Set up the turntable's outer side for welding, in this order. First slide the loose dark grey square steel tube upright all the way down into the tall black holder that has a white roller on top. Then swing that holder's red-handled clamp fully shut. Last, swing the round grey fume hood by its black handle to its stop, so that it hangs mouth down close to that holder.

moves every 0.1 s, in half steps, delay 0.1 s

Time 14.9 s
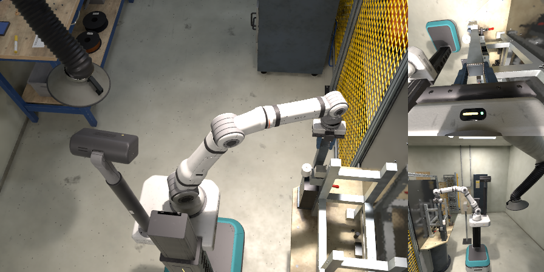C560 R579853433497598483599500486035e491795422

R498558500
R498570500
R498580498
R496580499
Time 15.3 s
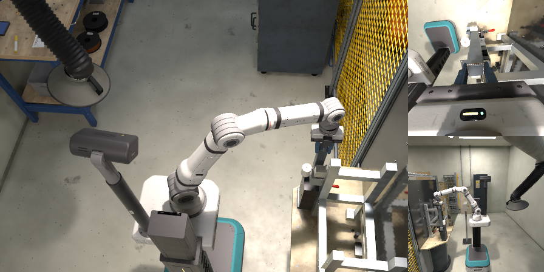C560 R579864433498598483599499486035e491795422

R496580499
R496580501
R498578500
R498570500
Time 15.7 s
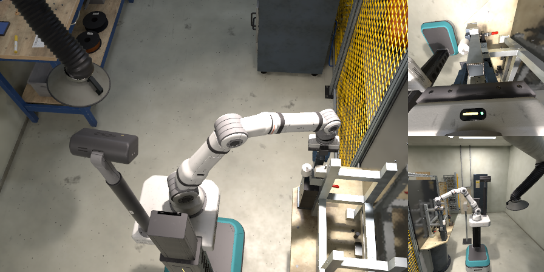C560 R579882432498598483599499486035e494797423

R498558498
R498546498
R498536500
R498530500
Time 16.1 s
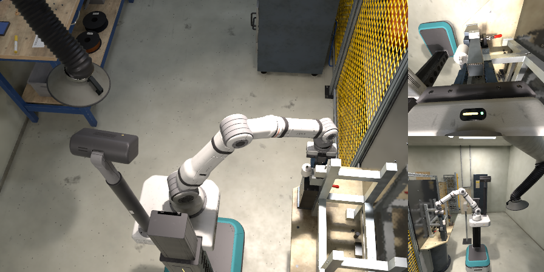C560 R579896432498598483599500486035e498800424

R498524500
R498518500
R498510500
hold
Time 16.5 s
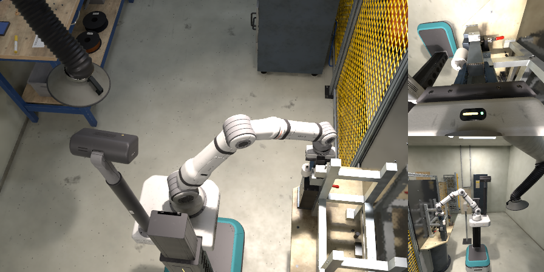C560 R579902432498598483599500486035e500802424

hold
R500496502
hold
hold
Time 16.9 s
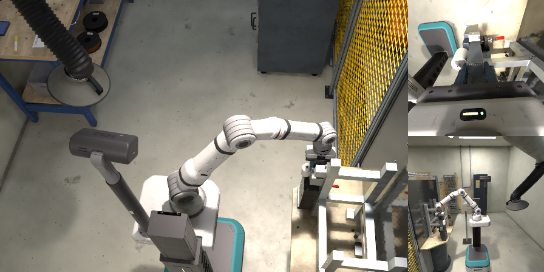C560 R579902432497598483599500486035e501802424

hold
R500494500500500500500
hold
hold
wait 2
